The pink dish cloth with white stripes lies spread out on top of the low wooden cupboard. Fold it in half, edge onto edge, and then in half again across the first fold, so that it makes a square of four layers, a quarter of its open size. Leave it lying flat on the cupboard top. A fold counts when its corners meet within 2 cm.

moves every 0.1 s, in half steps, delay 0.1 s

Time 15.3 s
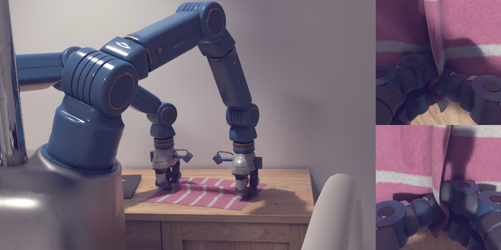C511 R534619609501600502540497592000t500493610i515509613m484508613e507501573 L478619633501600502459503409000t500508610i516491613m485490613e424526591

Rt500485506i500512504m501512505 Lt500514506i499488505m500489505
Rt500485506i500512504m501512504 Lt500515506i499488505m500489505
Ri500507503m500508503 Lt500510504i500493503m500493503
Rt500492503i500504501m500506502 Lt500508503i500496501m500495501
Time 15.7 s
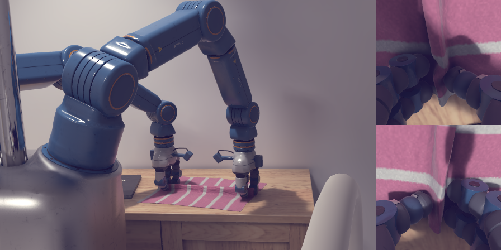C511 R535618609501600502540497592014t500482614i515518617m485518617e507500572 L478618633501600502459503409014t500518614i515482617m485482617e424525592

Rt500493502 Lt500507503
R498502498t500489502i500505500m500508501 L500504498t500511502i500496500m500493500
R498498498t500483502i500509500m500513500 L499500496t500517502i500491500m500490500
R500494498t500483501m500514499 L497496496t500518501m500492500
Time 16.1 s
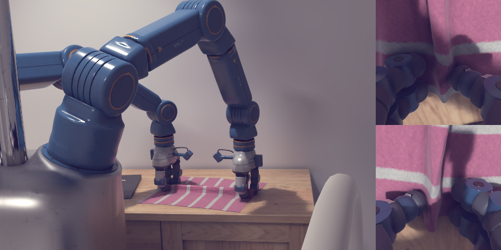C511 R534617609501600502540498592024t500476615i515522617m485523618e507500572 L478617633501600502459503409023t500523616i515478618m485477617e424525592

R500490500t500486500m500506499 L500490498t500515500
R500488502t500495500i500504500m500501500 L500488502t500510499
R501488506t500504499 L503488506t500498500
R502492510t500507500m500498500 L504492509t500493500
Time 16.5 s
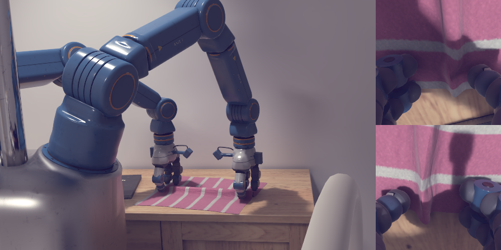C511 R534615609501600502540498592046t500462616i515529617m485531617e507498572 L478615633501600502459502409046t500539616i515471618m485471617e423523592

R502496510 L504496509t500492500
R501498506m500499500 L503498506
hold
hold
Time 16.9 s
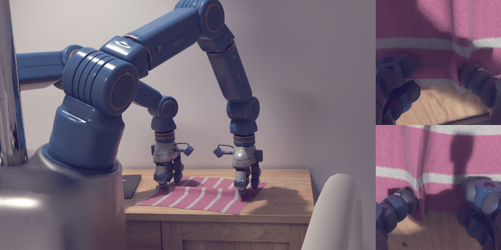C511 R535615611501600502540498592039t500468616i515530617m485530617e506498572 L479615635501600502459502409039t500532616i515471618m485471617e424525591

R500500500
L500500500
hold
R502502498 L500502500
R502510498502500500500 L500510500502500498500
R502516500 L502516500
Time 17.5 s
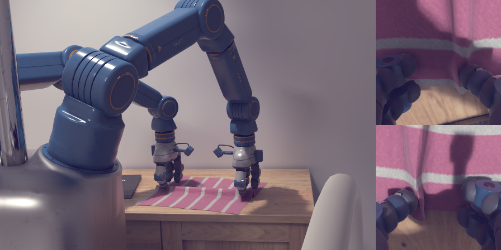C511 R535615611501600502540498592038t500469616i515530617m485530617e506499572 L479615635501600502459502409038t500532616i515471618m485471617e424526591

R500516500 L500514500
R500510500 L500508500
L500506500
R500508500
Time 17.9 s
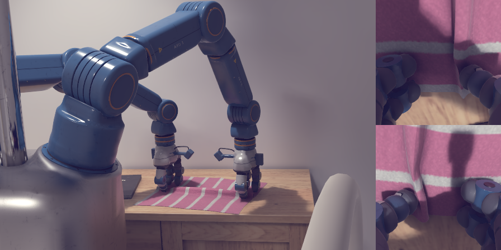C511 R535617611501600503540497591038t500469616i515530617m485530617e507501573 L479617635502600503459503409038t500531616i515471618m485471617e424527591

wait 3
L500510500
R500508500
hold
Lt500500501
hold
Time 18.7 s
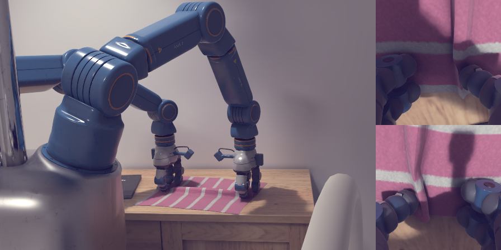C511 R535617611501600502540497592038t500470616i515530617m485530617e507501573 L479617635502600502459503409038t500531616i515471618m485471617e424528591

Rt500501500i500499500m500499500 Lt500499501i500501500
R500510502t500507497i500494498m500494498 Lt500495499i500505499m500505499
Rt500513495i500489496m500489496 Lt500489496i500510497m500510497
R500508502t500516493i500487495m500487495 Lt500486494i500513495m500513496
Rt500516492i500486494m500486494 Lt500499501i500501500m500502500
R500502500t500512494i500489495m500489495 Lt500498501i500503500m500502500
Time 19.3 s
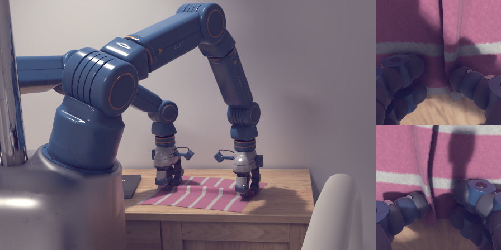C511 R535618611501600503540497592016t500482611i515520614m485520614e507502573 L479618635502600502459503409019t500521612i515480615m485479615e424528591

R500502498t500506498i500493498m500493498 L500504500t500494498i500506498m500506498
Rt500500502i500498501m500498501 Lt500492497i500509497m500508497
R502504500t500495505i500502503m500502503 L500508500t500496498i500505498m500505498
R500504502t500494506i500504504m500504504 Lt500501502i500501501m500500501
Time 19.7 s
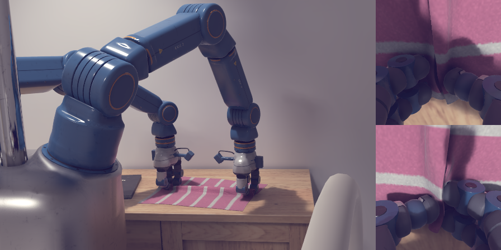C511 R535619611501600503540497592001t500489608i515513612m485513612e507502573 L479619635502600502459503409009t500515611i515484614m485484614e424529591

R500504500t500494505i500505504m500505504 L498506500t500505503i500498502m500497502
R500506498t500494505m500505504 Lt500506504i500497502m500496503
R500510498t500494504 Li500497502
R500510498i500504502m500504503 L500510500t500506504i500496502m500496502
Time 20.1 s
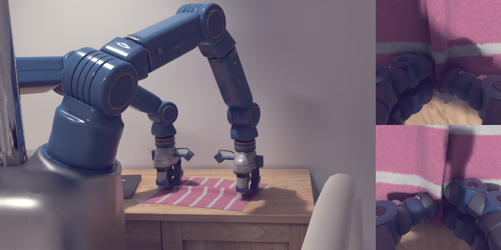C511 R535619611501600503540496591006t500486611i515515615m485515614e507502573 L479618635503600503459504409009t500516611i515484615m485483615e424529591

R500510498 L500510498
Rt500493504i500504502m500505503 Lt500506504m500496502
Rt500493504
R500510498t500492505i500504503m500506503 Lt500501501i500502499m500501500
Rt500491505i500504503m500507503 Lt500496498i500506497m500505498
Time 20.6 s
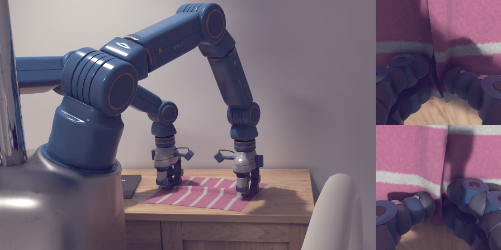C511 R535618611501600503540496591008t500485612i515517615m485515615e507502573 L479618635503600503459504409012t500517612i515482616m485482615e424529591

Rt500490506i500504503m500507504 Lt500494497i500508496m500507497
Rt500494503i500502501m500503502 Lt500491495i500510495m500510495
R499512496t500501500i500497499m500497499 Lt500490494i500511494m500510495
R499512496t500508496i500491496m500491496 Lm500508496
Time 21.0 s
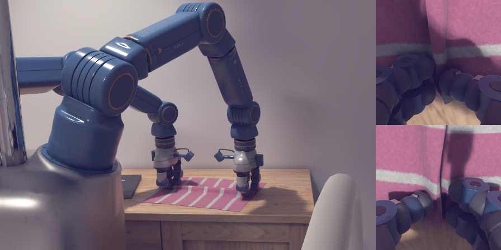C511 R535618611501600504540496591012t500483614i515518617m485518617e507501573 L479619635502600503459504409003t500513610i515487614m485486613e424529591

R499510496t500511493i500488493m500488494 L500504500t500495498i500506498
Rt500509495i500491495m500491496 L500506500t500497499i500503500m500504499
R500506498t500504498i500495498m500496498 Lt500498500i500502500m500503500
R500504500t500500501i500499500m500500501 L500508500t500499501i500500501m500501501
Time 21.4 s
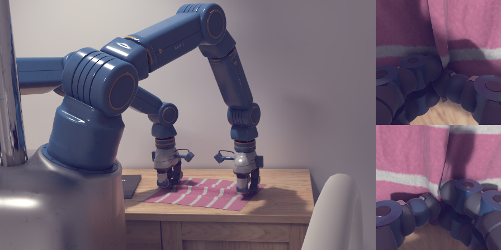C511 R535619611501600503540497592000t500491610i515511613m485510613e507502573 L479619635502600503459504409000t500508609i515493611m484491612e424530591

R500506500t500498502i500500501m500501501 Lt500501501i500499501m500500501
Rt500497503i500501502m500502502 L498510498t500502503i500498502m500498502
R500508500t500496503i500503502m500504502 Lt500504504i500496503m501497503
Rt500500501i500499500m500500501 Lt500501501i500499501m501500501
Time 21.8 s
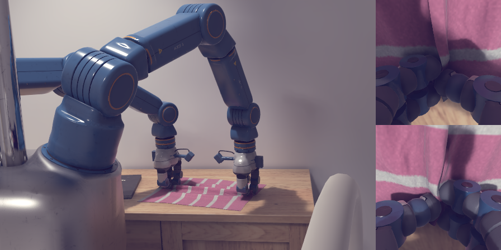C511 R535619611501600503540497591000t500491611i515510614m485509613e507502573 L480619635503600503459504409000t500509610i515493612m484491612e424530591

Rt500506496i500494497m500495497 Lt500494496i500505497m501506497
Rt500511492i500490493m500490494 Lt500491493i500509494m501509495
L498510498
Ri500491494
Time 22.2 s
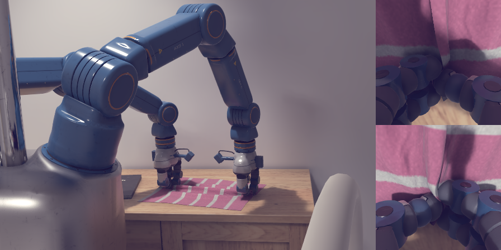C511 R535619611501600503540496591000t500492610i515509613m485509613e507502573 L480619635503600503459504409000t500508610i515493613m484491613e424530591

hold
hold
R498482498496502501500 L500484498496500503500
R498456498494502501500 L501460496495500505500
R498440500496500501500 L504440499496500503500t500491494
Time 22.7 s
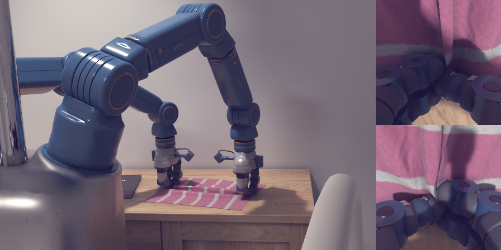C511 R535618611501600502541498591000t500493610i516508613m484508613e507501573 L479618635501600502459503409000t500508610i516495612m484492613e424529591

R496444499496500503500m501492495 L501442496496500501500m501508494
R498464498 L500464498i499506496
L500488500m501509494
Lt500492493
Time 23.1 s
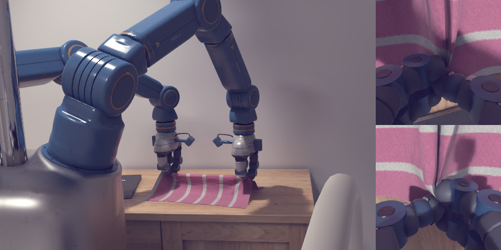C511 R535607611500600500541500591000t500493609i516507612m484508613e505494571 L480607635500600500459500409000t500506610i516496611m483492613e424522591

Li499506496
Ri499492495 Lt500491493m502509494
R500494500 L500496498i499506496
R498480500504498497500 L498480498504498499500
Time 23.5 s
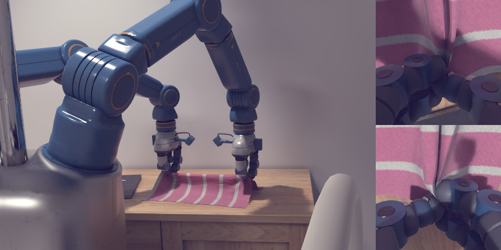C511 R535607611500600500541500591000t500493610i517507612m484508613e505493571 L480607635500600500459500409000t500506609i516496611m483492613e424522591

R498464500508496497500m501492494 L495462497508496499500
R494446501509494496500t500509493 L492444491509494496500
R492434503513492494500 L490432488511492496500i499506495
R492428503513490494500 L485426486513490495500
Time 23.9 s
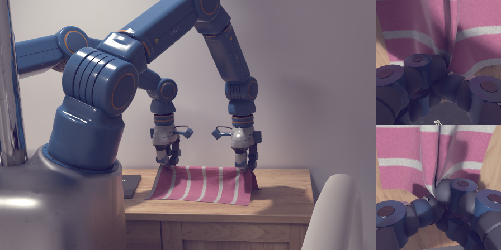C511 R534599611502600504538495592000t500493610i517507613m484508613e503487568 L479600634502600504462505408000t500506610i516497611m483492613e422511591

R491428504513488495500m501491494 L483428483515488495500
R489436506515486495500 L480436479515486495500m502510494
R487448508515484495500 L477446476513486495500
R484462511514482497500 L475462474514482497500
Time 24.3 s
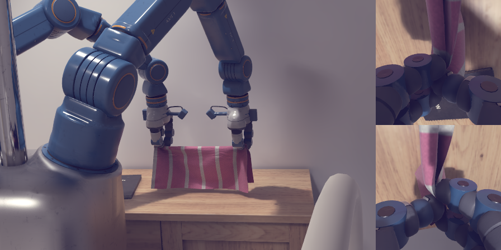C511 R532584612505599516530483594000t500493610i517507613m484507613e501474559 L475584630505599516471517406000t500506610i517497611m482492613e418490585

R482474511514482497500 L473476473514480497500
R485486509510484498500 L477486476510484498500
R489492506506488499500 L485492483506490499500m503509493
L493496493i498506496
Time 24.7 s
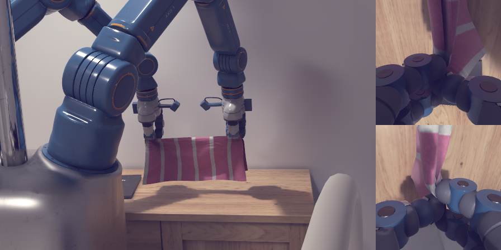C511 R529578615505597525518474595000t500493610i517507613m484507613e501470553 L470579625505597525482525405000t500505609i517497611m482493613e417478577

R498500500502500500500
hold
L500500498
hold
